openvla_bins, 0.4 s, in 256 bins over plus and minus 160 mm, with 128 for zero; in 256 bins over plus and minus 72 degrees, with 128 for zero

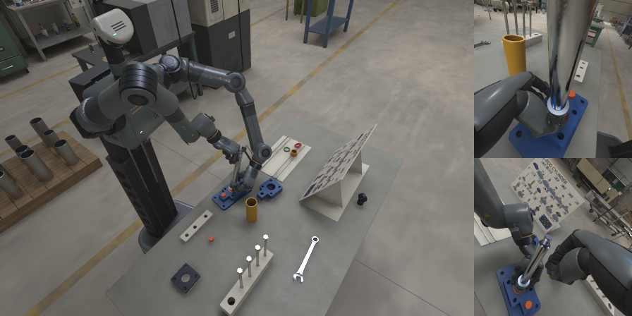R -24 8 1161, 4 71 71, 96 16 -21, 0, tips 16 44 122, 24 51 125, 6 47 122, -14 43 56. L -9 142 1292, -66 52 54, -7 -76 65, 18, tips 16 -21 124, 25 -66 124, 6 -45 63, -14 -43 56. Base. Camera 1839, -6 -71 -70

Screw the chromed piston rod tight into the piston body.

131 129 127 131 188 185 2 128 128 128 128 128 128 128 128 128 128 128 128 128 128 128 128 128 128 9 128 128 128 128 128 128 128 128 128 128 128 128 128 128 128
